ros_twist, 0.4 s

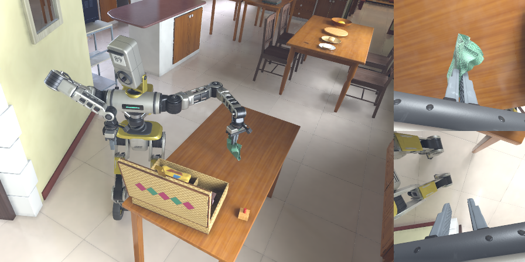R 255 -87 200, 0 0 -100, 100 0 0, 32. L 140 588 187, -2 1 -100, 54 -84 -2, 5. Base. Camera 1526 287 1287, -80 4 -60, 0 100 8

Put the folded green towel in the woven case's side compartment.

right_twist: {linear: {x: 0.000, y: 0.000, z: 0.000}, angular: {x: 0.00, y: 0.00, z: 0.00}}
right_gripper: {position: 0.032}
left_twist: {linear: {x: 0.033, y: -0.012, z: 0.070}, angular: {x: -0.04, y: -0.04, z: -0.65}}
left_gripper: {position: 0.005}
cmd_vel: {linear: {x: 0.000, y: 0.000}, angular: {z: 0.000}}
